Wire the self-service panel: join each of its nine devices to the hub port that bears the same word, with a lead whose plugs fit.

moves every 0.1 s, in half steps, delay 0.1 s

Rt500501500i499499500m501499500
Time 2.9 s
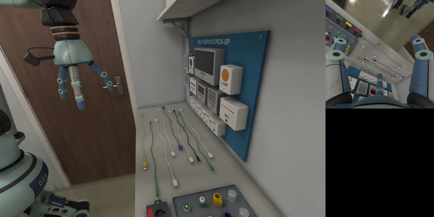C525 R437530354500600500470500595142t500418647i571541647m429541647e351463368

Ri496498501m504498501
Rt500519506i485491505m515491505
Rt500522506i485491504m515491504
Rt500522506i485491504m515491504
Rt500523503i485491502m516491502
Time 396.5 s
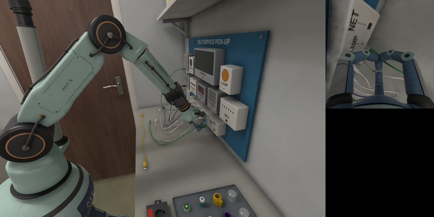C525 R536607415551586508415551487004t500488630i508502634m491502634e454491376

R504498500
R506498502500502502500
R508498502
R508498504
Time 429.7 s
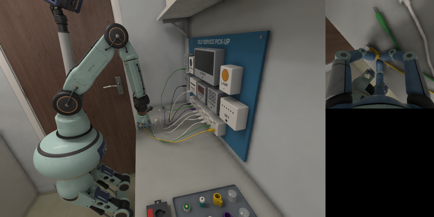C525 R449633473485592537536540416009t500481630i509504632m492504632e444490441

R500504500504500502500
R500500500508500504500
R500498500512500506500
R502496498514500506500t500502501i495498498
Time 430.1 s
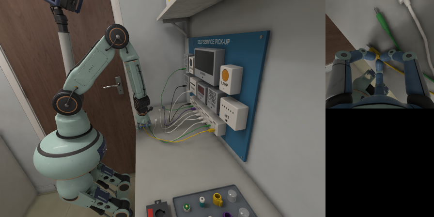C525 R449632473482589542535546418009t500481631i509504632m492504632e446491439

R502492496520500508500t500502500m504499498
R502488496524500510500
R502486496524500510500t500501500i496499498m504499498
R500484498520500508500
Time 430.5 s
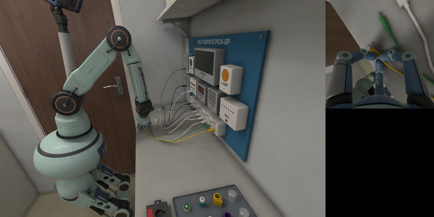C525 R450629473477580556531560427007t500483631i508503632m491503632e450494433

R500484498514500506500m504499498
R500486500508500504500
R500492500
hold
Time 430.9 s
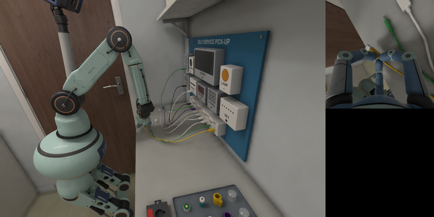C525 R450627473474575561529566431007t500483631i508503633m491503632e450494431

Rm505499498
R500500500
R500496498i495499498
R502480494498504500500t500501500
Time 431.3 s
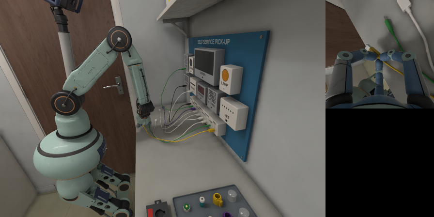C525 R450626472474575561529566431007t500483631i509503633m492503633e450494431

R504462486496512502500i494498497m505499497
R506442472494520502500t500501500
R514428460492528502500t500501500m506498497
R526430456490532502500i493498496
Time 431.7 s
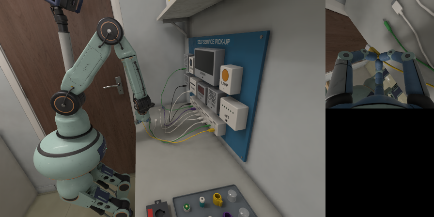C525 R452614467483578561517563424006t500484631i508503633m492503633e439482426

R536438454492532502500t500502500m507498496
R542444450492532500500t500502499i492497495m508498495
R542446444492532498500t500502499m508497495
R538450440494532496500t500502499
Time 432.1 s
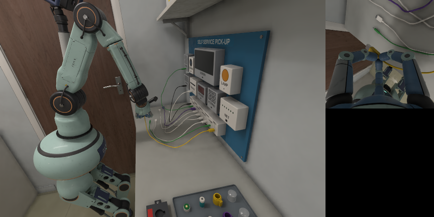C525 R461601455498581558498558419005t500486631i508502633m492502633e425472420

R536454438494532496500
R532458438494534498500i491497495
R526462436494534500500m509498495
R518470438494532504500
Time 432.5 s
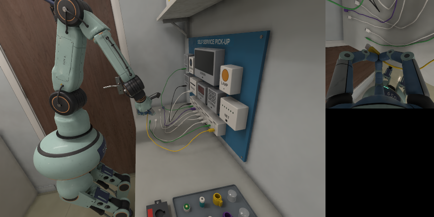C525 R469591441514583553478555420003t500487630i508501634m492501633e413466417

R514478440494532506500m509498495
R510486442496532508500t500501500
R506492446496534510500
R510498446496532510500
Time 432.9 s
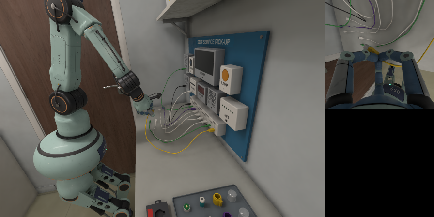C525 R471588428522586546455551427003t500488630i508501634m492501634e408464415

R518498442498532508500i491498494
R530494436498532508500
R541490432496534506500
R547486428496534502500
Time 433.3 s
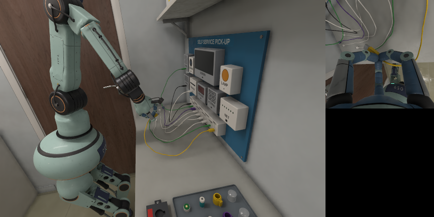C525 R478587414527588539435547440002t500488630i508501634m492501634e410465413

R549482428496532500500
R553478426496530500500
R553478428496528498500
R555476428496528498500
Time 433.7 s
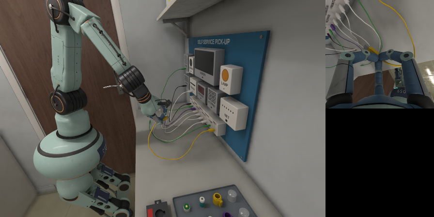C525 R490582397535589530423546456002t500488630i508501634m492501634e413466410

R559474434496528496500
R566472439498528496500
R574474445500526496500
R580480455500524496500
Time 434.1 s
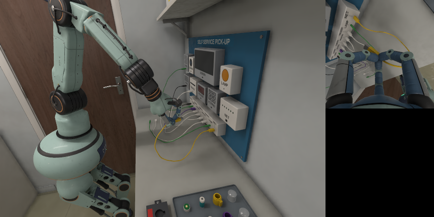C525 R505576384542588521416547472002t500488630i508501634m492501634e419469406

R584486465502522496500
R588494477502518496500
R592504485502516496500
R594512493502512496500
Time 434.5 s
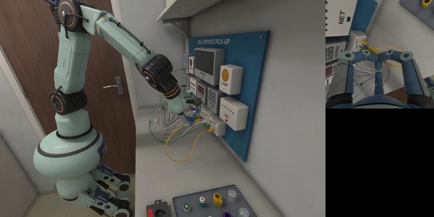C525 R525575378546587516414549485002t500488630i508501634m492501634e429476402

R590520503502508496500
R570522511
R546520516
R522512512
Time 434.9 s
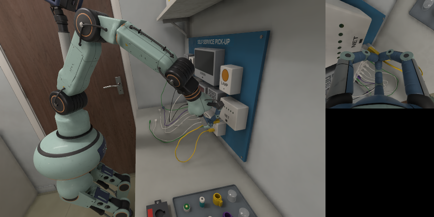C525 R540579380548586515414550489002t500488630i508501634m492501634e440484400

hold
hold
hold
hold
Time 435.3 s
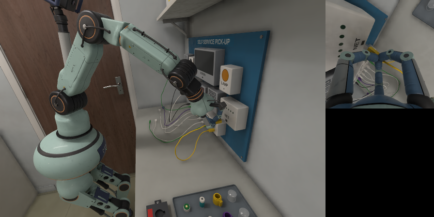C525 R541580380548586515414550489002t500488630i508501634m492501634e440484400

R502500502496502500500
R506502504492504502500
R508502504490504502500
R508502502490504502500
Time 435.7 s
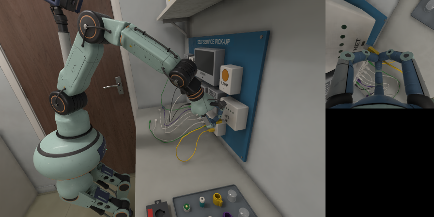C525 R542580381548587510414549488002t500488630i508501634m492501634e440484402

hold
hold
R500500500498500500500
hold
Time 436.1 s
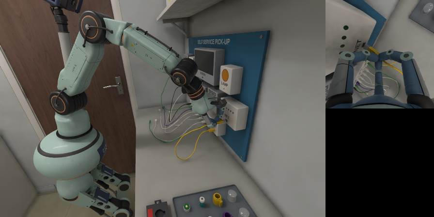C525 R542580381548588507413548488002t500488630i508501634m492501634e441484402

hold
hold
hold
hold
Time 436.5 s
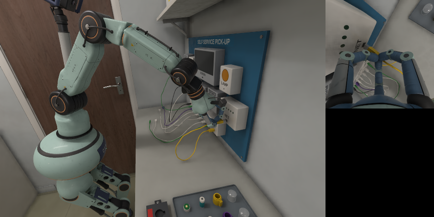C525 R542580381548588507413548487002t500488630i508501634m492501634e441484403

R502500500
R504500500
R506500502
R506500502
R506500500
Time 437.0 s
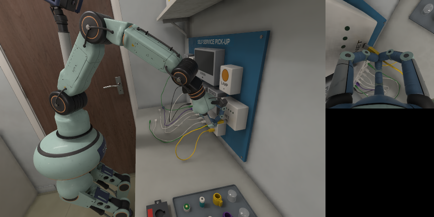C525 R543580381547588507413548488002t500488630i508501634m492501634e441485403

R506500500
hold
hold
R502500500502500496500t500501500i490497493m510497493
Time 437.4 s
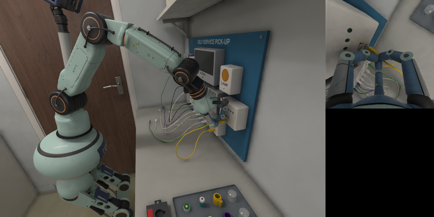C525 R544580381547588507413548487002t500488630i508501634m492501634e442485402

R504498500502500492500t500503499i488496491m512496491
R504498500500500490500i487496491m513496491
R504498502500500490500t500503499
R506500502502500488500
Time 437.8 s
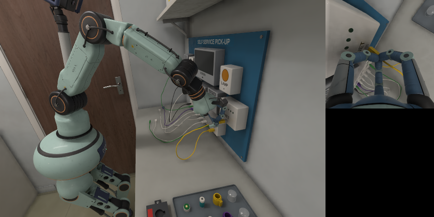C525 R545580381552585507416552488001t500489630i508501634m492501634e441484402

R506500500502500486500
R504500500504500484500
R506498500502500484500i486495491
R506498500500500490500
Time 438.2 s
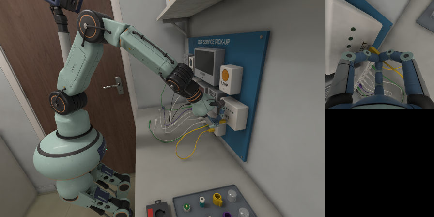C525 R545580381561579509422562489001t500490630i508502634m492502634e439483402

Rt500502499m514495491
hold
hold
Rt500503498
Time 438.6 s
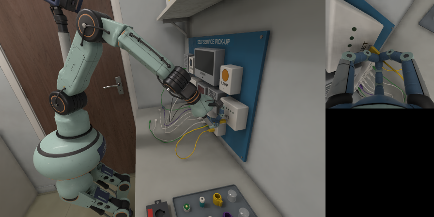C525 R545580381563577509424564489001t500490630i508502634m492502634e439483402

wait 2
R506500502t500504498i484493488m516493488
R508500502t500508495i479490482m521490482
R510500502t500509494i478490481m522490481
R512500502
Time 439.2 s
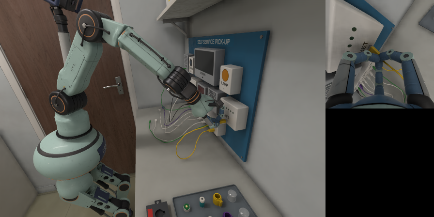C525 R546580382563577509424564489000t500492630i508502634m492502634e439483402

R514500502i477490481
R514500502i477489480
R514500504
R512498504m523489480
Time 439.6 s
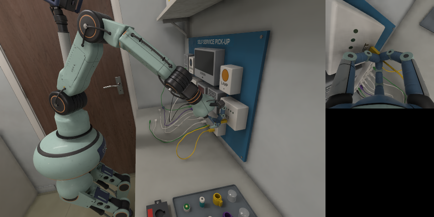C525 R547580382563577509424563489000t500492630i508502635m492502634e440484402

R512498502
hold
hold
hold
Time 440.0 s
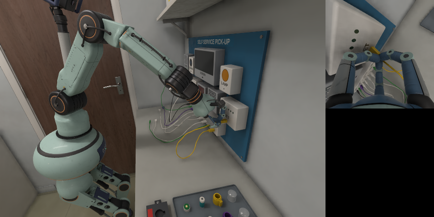C525 R547580382563577509423563489000t500492630i508502635m492502634e440484402

R508500502i478489481m522489482
R504500502t500506495i479490483m520490483
R502500500t500506496i480491485m519491485
R498500500t500505496i481492485m519492486
R496500500i481492486m518492486
